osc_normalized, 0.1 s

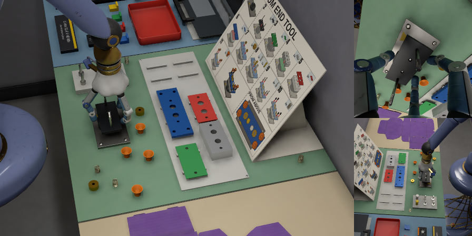R 413 59 40, -2 -1 -100, 100 -6 -2, 67, tips 0 -50 147, 30 23 145, -29 23 145. Base. Camera 231 -1067 1092, 22 69 -69, 95 -30 0

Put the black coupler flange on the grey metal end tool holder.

[0.000, 0.000, 0.000, 0.000, 0.000, 0.000, -0.25, 0.000, 0.008, 0.000, 0.006, -0.003, 0.000, 0.000, 0.000, 0.000, 0.000, 0.000, 0.000]
